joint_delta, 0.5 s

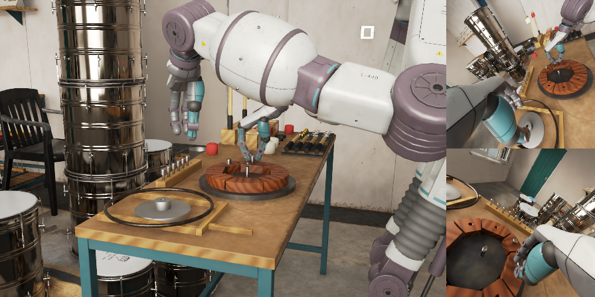R joints 20 21 -46 122 -8 -86 49, 482 2 70, 0 0 -100, 100 2 0, 3, tips 21 43 153, 34 69 155, 9 65 155. L joints 10 47 10 115 73 -81 -35, 520 401 215, 0 0 -100, -64 76 0, 50, tips 21 -23 153, 29 -93 154, 6 -93 154. Torso joints 540. Camera 103 1283 390, 34 -91 -22, -94 -35 1

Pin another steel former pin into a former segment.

R498500499496498506501497t501508498i499494498m500499499 L500500500500500500500501t500500500i500501500m500500500
